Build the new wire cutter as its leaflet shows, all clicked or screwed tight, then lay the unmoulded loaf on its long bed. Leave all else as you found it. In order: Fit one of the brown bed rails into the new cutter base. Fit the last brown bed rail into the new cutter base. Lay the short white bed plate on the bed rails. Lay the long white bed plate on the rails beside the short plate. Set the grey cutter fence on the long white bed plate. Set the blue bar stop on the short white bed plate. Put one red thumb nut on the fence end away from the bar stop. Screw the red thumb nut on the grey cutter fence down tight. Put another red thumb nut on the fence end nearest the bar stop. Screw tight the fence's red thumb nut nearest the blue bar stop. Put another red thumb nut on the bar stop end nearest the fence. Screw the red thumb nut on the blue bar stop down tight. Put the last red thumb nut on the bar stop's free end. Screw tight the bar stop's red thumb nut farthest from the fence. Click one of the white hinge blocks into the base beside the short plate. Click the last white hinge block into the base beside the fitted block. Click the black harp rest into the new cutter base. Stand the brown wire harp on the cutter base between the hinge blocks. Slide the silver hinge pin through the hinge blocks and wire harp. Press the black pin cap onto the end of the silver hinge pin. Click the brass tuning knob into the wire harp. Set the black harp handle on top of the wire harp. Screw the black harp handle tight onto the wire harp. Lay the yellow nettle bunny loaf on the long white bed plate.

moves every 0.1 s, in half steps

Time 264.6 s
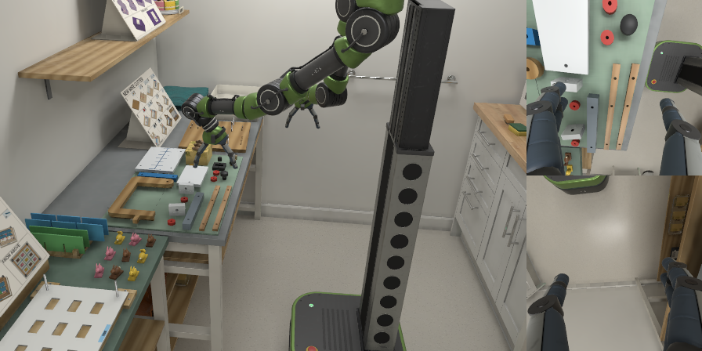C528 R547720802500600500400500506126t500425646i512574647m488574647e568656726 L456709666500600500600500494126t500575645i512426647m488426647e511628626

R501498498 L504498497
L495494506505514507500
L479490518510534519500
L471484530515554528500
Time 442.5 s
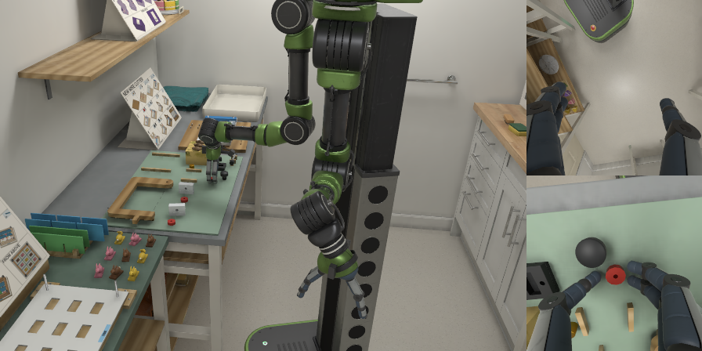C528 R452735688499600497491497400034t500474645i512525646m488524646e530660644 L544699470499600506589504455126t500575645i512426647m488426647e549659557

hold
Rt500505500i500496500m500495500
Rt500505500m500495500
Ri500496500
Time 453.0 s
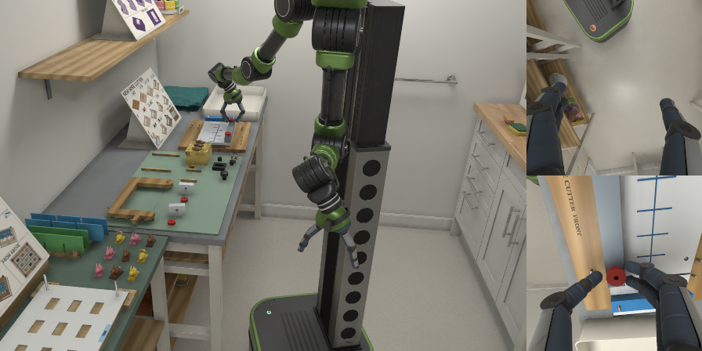C528 R462719812497600501400497504034t500474645i512525646m488524647e492637744 L546699516499600506589504454126t500575645i512426647m488426647e552659602

Rt500499500m500503500
hold
R501496498500488500500m500499500
R503496499500468500500
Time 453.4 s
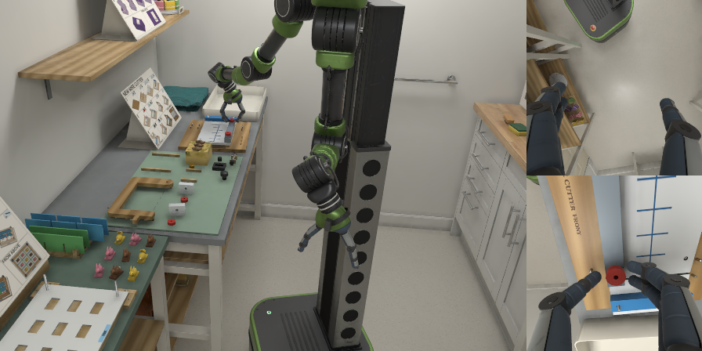C528 R462719812497600501400497502036t500473645i512526646m488527647e492637744 L546699516499600506589503454126t500575645i512426647m488426647e552659602

R503496499500448500500
R502496501500438500500
R496496495501446498500
R484498492502466496500
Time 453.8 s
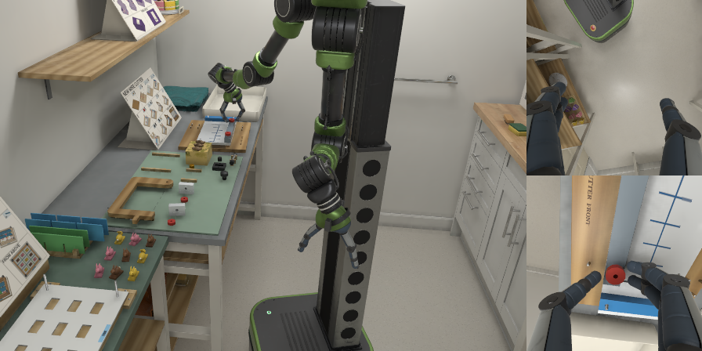C528 R462719812497600499404497472036t500473645i512526646m488526647e494641739 L546699516499600506589504454126t500575645i512426647m488426647e552659602

R482498482503484495500
R489500474502494496500
R494500468
R493500462
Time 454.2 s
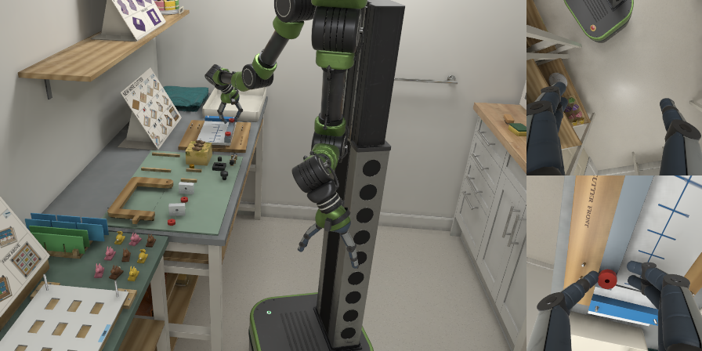C528 R460719809500600500406500465039t500470646i512526646m488526647e494643735 L546699516499600506589503454126t500575645i512426647m488426647e552659602

R483498464
R471498474500498500500t500504499
R464498488
R464498504t500503500
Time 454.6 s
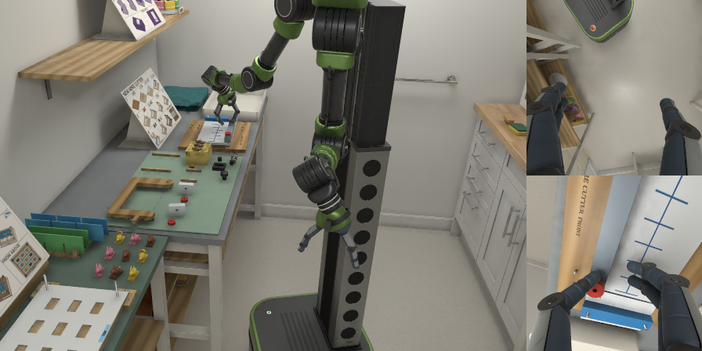C528 R455719805500600500407500464038t500471645i512526646m488526647e492644733 L547699516499600506589504454126t500575645i512426647m488426647e552659602

R468498517t500503500
R475498530
R487498538499498502500
R499500540t500498500
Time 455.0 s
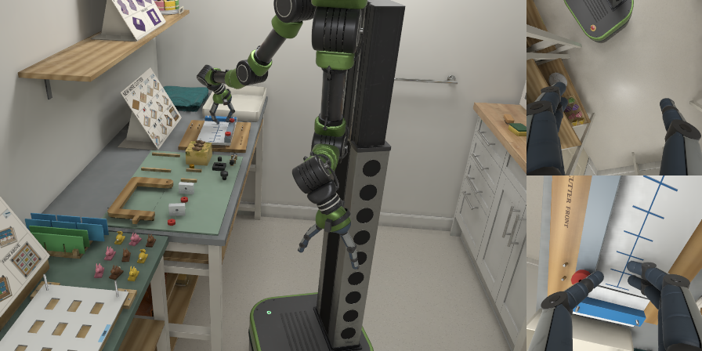C528 R450719808500600500407500464032t500477645i512526646m488526647e487638738 L546699515499600506589504454126t500575645i512426647m488426647e552659602

R512500538t500496501
R526500532t500495501
R536498521t500493501
R542498506500498500500t500492501
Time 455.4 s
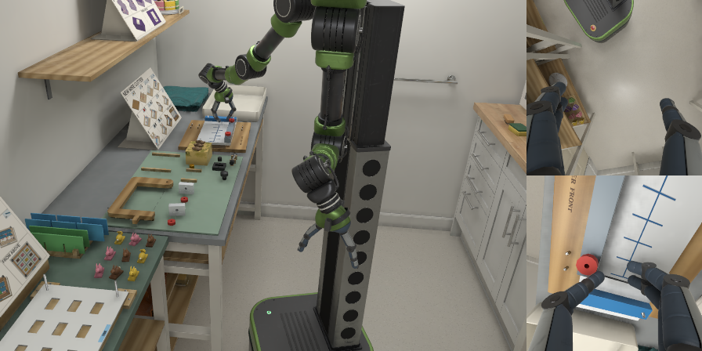C528 R452719814500600500407500463032t500477644i512526646m488526647e487635743 L546699516499600506589503454126t500575645i512426647m488426647e552659602

R544500489t500492502
R539500477t500493502
R534502466t500495501
R522500462500500500500
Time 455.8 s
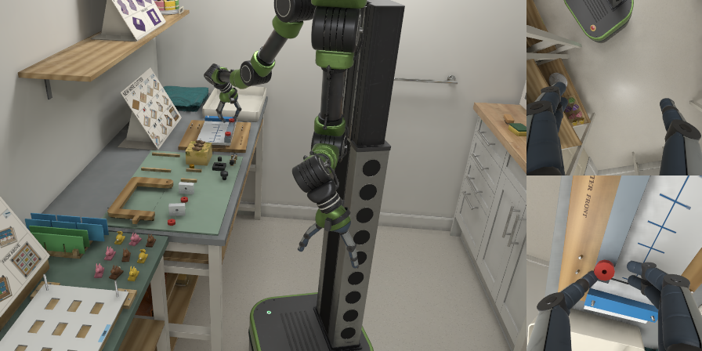C528 R458719812500600500408500462041t500468647i512526646m488526647e492641738 L546699516499600506589504454126t500575645i512426647m488426647e552659602

R510500460t500501500
R498498461t500503499
R485498468t500504499
R474500475t500505499
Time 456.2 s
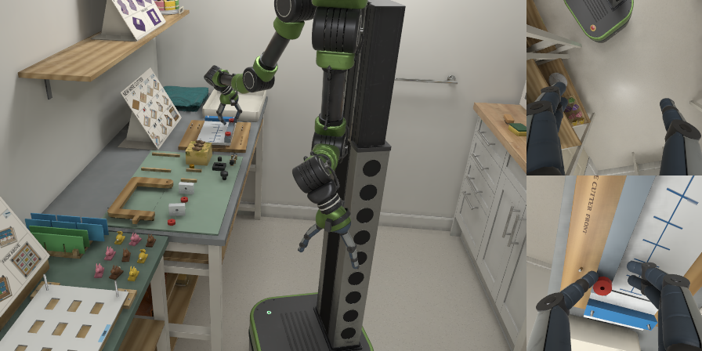C528 R458719806500600500408500462040t500469646i512526646m488526647e494645733 L546699516499600506589504454126t500575645i512426647m488426647e552659602

R467498490500498500500
R464498504t500504500
R468496517
R473496531
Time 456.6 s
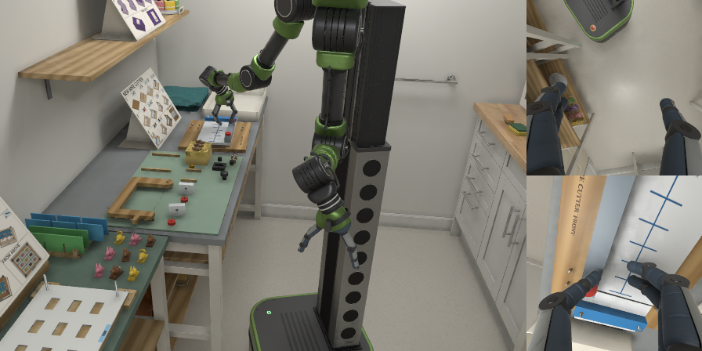C528 R453719805500600500408500461035t500474645i512526646m488526647e490642734 L547699515499600506589504454126t500575645i512426647m488426647e552659602

R484498539
R496500543t500498500
R511500540500498500500t500496500
R525500533
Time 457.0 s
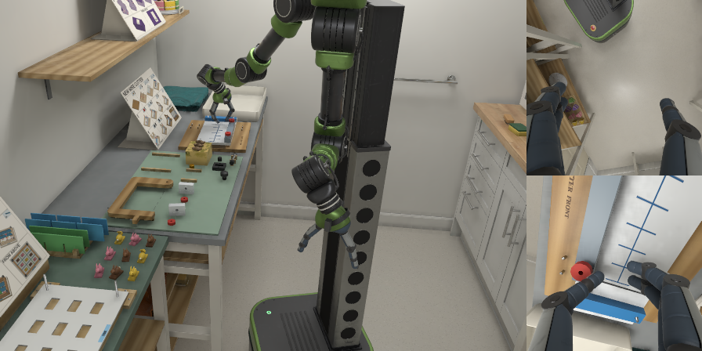C528 R450719811500600500408500461032t500477645i512526646m488526647e486637740 L546699516499600506589503454126t500575645i512426647m488426647e552659602

R528500524500498500500t500494501
R523500512t500492501
Rt500491502
R510498498
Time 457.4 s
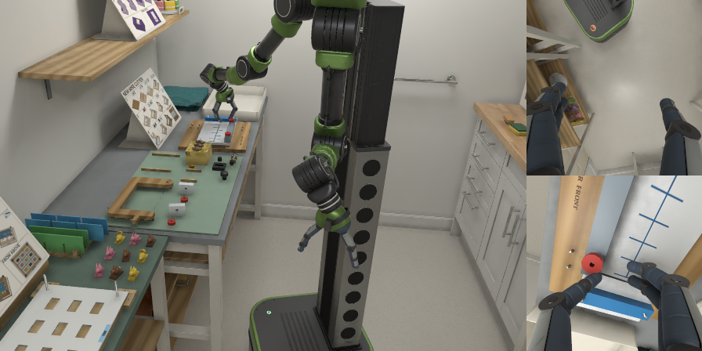C528 R453719814500600500408500460036t500473645i512526646m488526647e487636742 L546699516499600506589504454126t500575645i512426647m488426647e552659602

Rt500495501
hold
hold
R519498494
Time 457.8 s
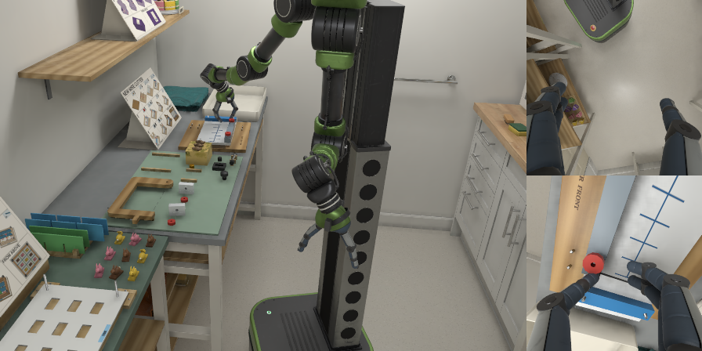C528 R454719814500600500408500460039t500470646i512526646m488526647e488636742 L546699516499600506589503454126t500575645i512426647m488426647e552659602

R530498491500500500500t500499501
R536500483500498500500
R533500475t500501500
R526500466
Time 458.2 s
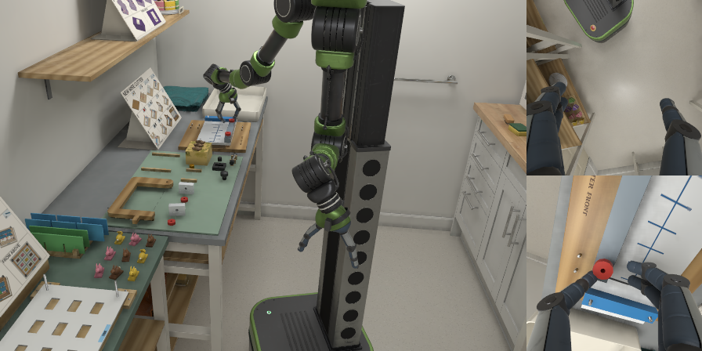C528 R458719813500600500409500459041t500468647i512526646m488526647e492641738 L546699516499600506589503454126t500575645i512426647m488426647e552659602

R518500462t500503499
R505498460t500504499
R493498462t500505499
R480498469500498500500t500505499
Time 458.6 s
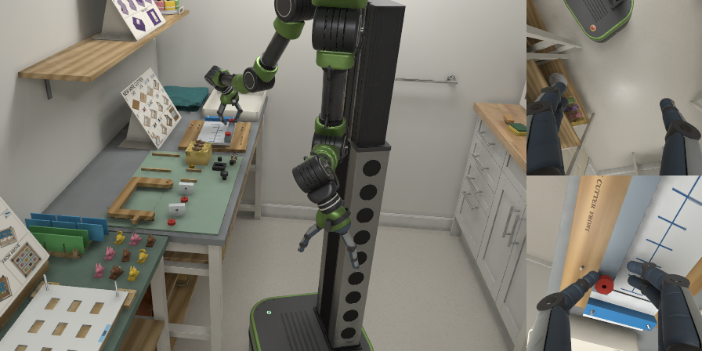C528 R459719806500600500409500459039t500470646i512526646m488526647e495645732 L546699516499600506589504454126t500575645i512426647m488426647e552659602

R469498482t500504499
R464498495t500505499
R464498508
R471498521
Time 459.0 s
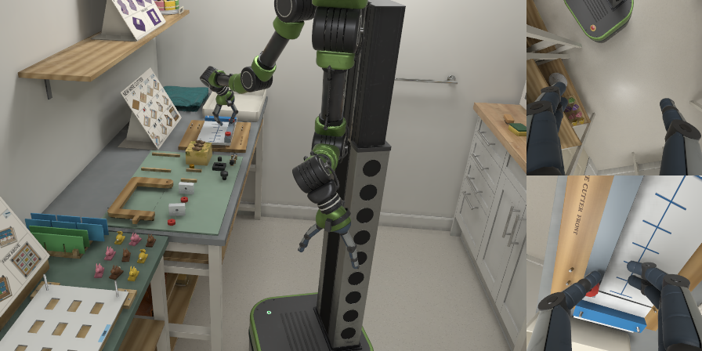C528 R454719804500600500409500458035t500474645i512526646m488526647e492644733 L547699516499600506589504454126t500575645i512426647m488426647e552659602

R477498531
R490498537499498502500
R501498541t500497501
R516500538
